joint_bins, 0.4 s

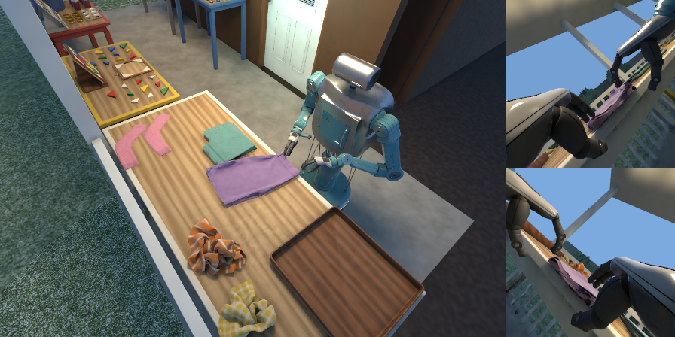R joints -10 18 -26 135 -11 -25 16, 427 -74 819, 64 31 -70, 64 30 71, 62, tips 15 9 124, 21 86 125, 4 86 125. L joints -4 31 -36 136 -35 -29 48, 417 73 817, 64 -32 -70, -63 31 -72, 48, tips 15 -15 124, 21 -78 125, 4 -78 126. Torso joints 210. Base. Camera 1275 623 1970, -41 -49 -77, -80 60 4

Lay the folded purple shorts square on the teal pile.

145 133 130 118 139 125 131 176 128 128 128 128 128 128 128 128 128 128 128 128 128 128 128 128 128 128 128 128 128 128 128 128 128 128 128 128 128 128
